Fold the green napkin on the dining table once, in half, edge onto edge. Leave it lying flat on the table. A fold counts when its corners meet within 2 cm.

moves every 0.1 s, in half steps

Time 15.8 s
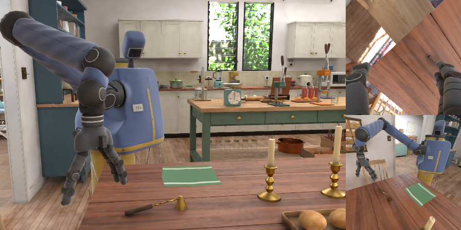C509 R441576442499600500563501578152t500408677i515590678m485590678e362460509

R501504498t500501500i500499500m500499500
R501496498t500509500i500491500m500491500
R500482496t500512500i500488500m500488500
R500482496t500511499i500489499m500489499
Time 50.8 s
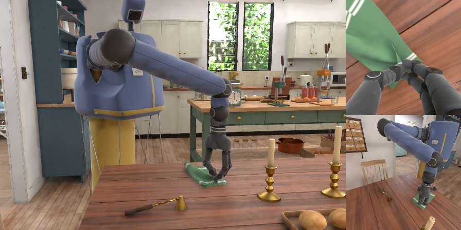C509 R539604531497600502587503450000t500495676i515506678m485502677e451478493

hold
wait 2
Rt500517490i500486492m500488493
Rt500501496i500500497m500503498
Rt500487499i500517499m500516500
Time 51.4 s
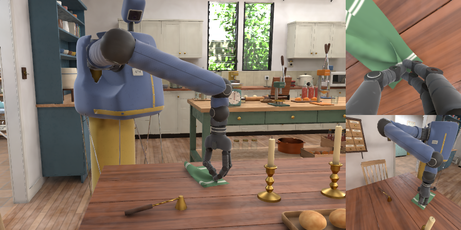C509 R539604531497600502587503451000t500495675i515507677m485503677e451478493

Rt500480501i500523500m500522501
Rt500480503i500522502
Rt500482502i500512501m500517501
Rt500490501
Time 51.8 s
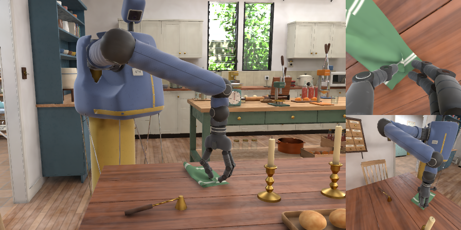C509 R539604531497600502587503450031t500474676i515530678m485525678e451478493

hold
hold
hold
R500504496499502497500
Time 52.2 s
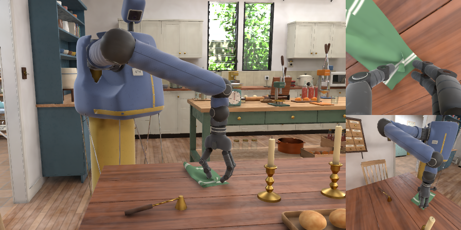C509 R539604531497600501587503450040t500468677i515531678m485531678e451478493

R498504495496502490500
R494506493493500486500
R493510491491500484500
R499510491494500487500
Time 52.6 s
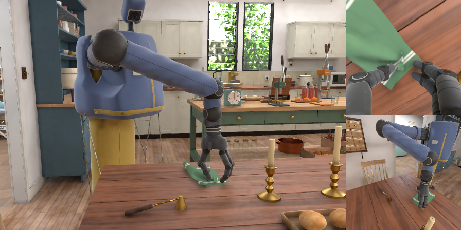C509 R538605530507600496586492450040t500468677i515531678m485531678e444479491

R510506491
R521500491499500497500e517490505
R524496492e521486506
R523494492e517486507
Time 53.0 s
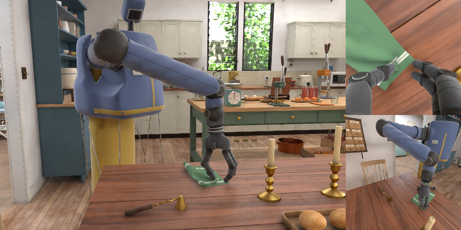C509 R543604529509599495586490450040t500468677i515531678m485531678e445478491

R519500490
R519504490
R523506490
R523514492
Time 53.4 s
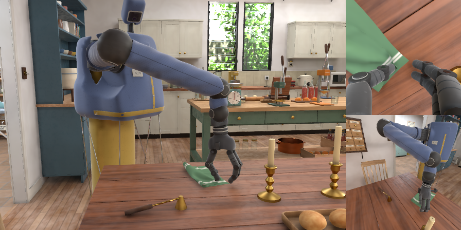C509 R547604527509599495586490450040t500468677i515531678m485531678e448478492

R523512492
R521508491
R518506492
R516506493
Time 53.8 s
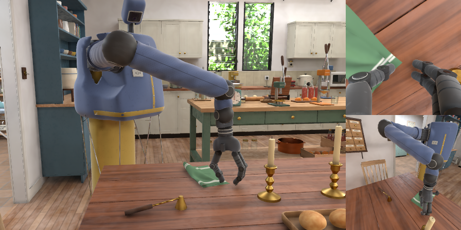C509 R551605526509599495586490450040t500468677i515531678m485531678e452479493

hold
hold
hold
R498488499501494503500t500505500i500495500m500496500
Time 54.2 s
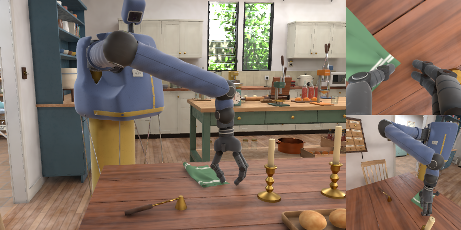C509 R552605526509599495586490450040t500468677i515531678m485531678e453479493

R494472504500488504500e506468502
R487458516502482505500m500496500e500454500
R478448528502476505500t500503499m500499500
R471452536502474507500t500507498i500496499m500496499
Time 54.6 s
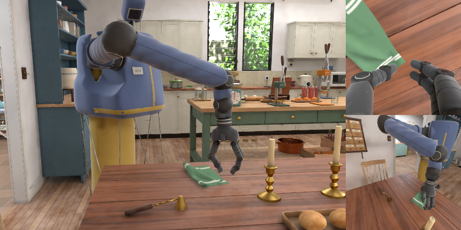C509 R548594531506600497593493464030t500474676i515526678m485527678e452472493

R466458542503472510500t500499500i500499500m500499500
R469464541503474508500t500498501
R472474538503480508500e508466507
R478482528502486505500e510466508
